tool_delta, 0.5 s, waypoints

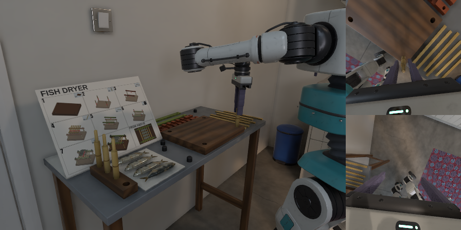R 746 149 1059, 0 100 0, 82 0 -57, 128. L 300 306 997, 0 100 0, -4 0 100, 32. Base. Camera 412, 0 31 95, 100 0 0

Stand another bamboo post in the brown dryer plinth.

L516488428500500502500 B500500500
